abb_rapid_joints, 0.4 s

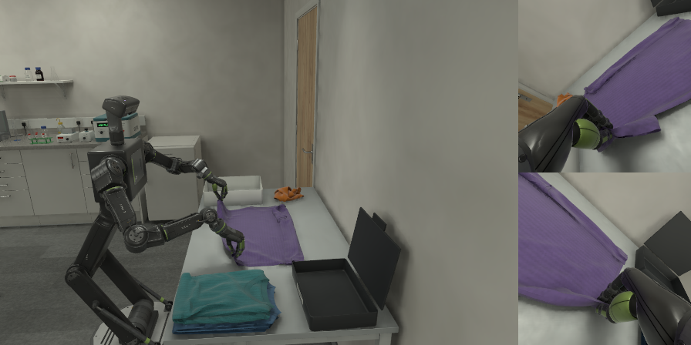R joints 32 38 -35 91 32 -63 25, 564 -249 51, 3 1 -100, 99 10 3, 0, tips 14 35 126, 20 50 126, 2 50 127, -13 47 122, -27 49 109. L joints 36 49 -46 122 28 -80 54, 472 208 131, 6 -1 -100, -100 0 -6, 0, tips 14 -39 125, 22 -52 126, 3 -49 125, -12 -47 122, -27 -49 110. Torso joints 466. Base. Camera 629 -1641 852, 3 95 -30, 100 -4 -2
T_ROB_R: MoveAbsJ [32.1,37.7,-35.5,91.5,32.0,-62.9,25.4], vmax, fine, tool0;
T_ROB_R: g_MoveTo 0.0;
T_ROB_R: Set_thumb [14.1,35.4,125.8];
T_ROB_R: Set_index [20.5,50.2,125.6];
T_ROB_R: Set_middle [2.3,50.5,126.9];
T_ROB_R: Set_ring [-12.7,47.2,122.0];
T_ROB_R: Set_little [-27.2,49.1,109.2];
T_ROB_L: MoveAbsJ [35.7,49.5,-45.9,122.5,28.2,-80.3,54.4], vmax, fine, tool0;
T_ROB_L: g_MoveTo 0.0;
T_ROB_L: Set_thumb [14.0,-39.4,125.0];
T_ROB_L: Set_index [22.2,-51.7,126.1];
T_ROB_L: Set_middle [2.7,-49.0,124.9];
T_ROB_L: Set_ring [-12.3,-47.1,121.8];
T_ROB_L: Set_little [-27.1,-48.9,109.6];
Set_torso [465.8];
Set_base [0.0,0.0,0.0];

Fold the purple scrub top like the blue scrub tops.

T_ROB_R: MoveAbsJ [34.5,36.1,-35.6,88.7,32.2,-64.3,25.3], vmax, fine, tool0;
T_ROB_R: Set_thumb [20.6,80.1,102.0];
T_ROB_R: Set_index [18.3,28.7,115.1];
T_ROB_R: Set_middle [5.6,35.5,118.9];
T_ROB_R: Set_ring [-12.6,47.2,121.8];
T_ROB_R: Set_little [-27.1,49.3,109.2];
T_ROB_L: MoveAbsJ [45.4,44.5,-45.8,112.9,34.4,-82.8,48.4], vmax, fine, tool0;
T_ROB_L: Set_thumb [20.6,-80.3,102.4];
T_ROB_L: Set_index [18.1,-26.8,113.9];
T_ROB_L: Set_middle [4.9,-39.1,119.4];
T_ROB_L: Set_ring [-12.3,-47.3,121.7];
Set_base [0.1,0.0,0.0];
